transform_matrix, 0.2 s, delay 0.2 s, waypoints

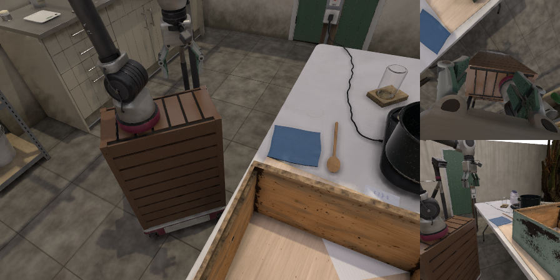R 476 108 1175, 0 -1 -100, -14 -99 1, 88. Camera 1189 17 1591, -69 15 -71, 28 96 -7
matrix: 0.990 -0.143 0.000 0.476 -0.143 -0.990 -0.011 0.108 0.002 0.011 -1.000 1.175; gripper: 0.088

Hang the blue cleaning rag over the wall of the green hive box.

matrix: 0.970 -0.243 0.005 0.476 -0.243 -0.970 -0.004 0.188 0.006 0.003 -1.000 1.107; gripper: 0.076
